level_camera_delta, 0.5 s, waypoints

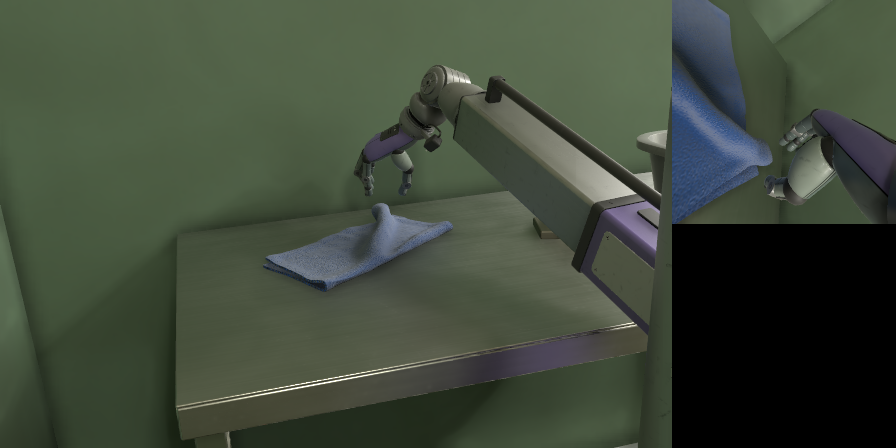R 72 323 1178, 5 93 36, -98 -3 20, 48, tips 15 16 122, 21 78 124, 4 79 123, -12 79 119, -28 81 107. Camera 388, -2 31 95, 100 6 0

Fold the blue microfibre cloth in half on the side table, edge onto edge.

R493521500498496500501t500499500i500500500m500500500r500500500l500500500
